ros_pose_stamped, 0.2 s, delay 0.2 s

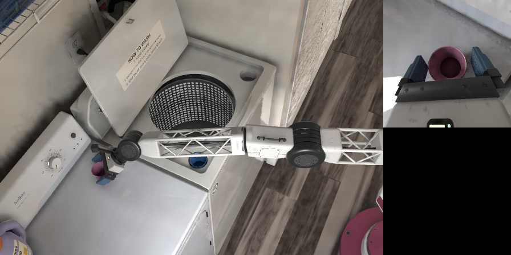R 472 1310 51, 1 82 -57, 100 0 1, 94. Camera -421 1085 1497, 55 -10 -83, -29 -95 -8
pose: {position: {x: 0.4721, y: 1.3097, z: 0.0509}, orientation: {x: -0.628, y: -0.627, z: -0.329, w: 0.324}}
gripper: {position: 0.0938}

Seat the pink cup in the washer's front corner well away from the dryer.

pose: {position: {x: 0.4722, y: 1.3102, z: 0.0502}, orientation: {x: -0.627, y: -0.628, z: -0.327, w: 0.325}}
gripper: {position: 0.0627}
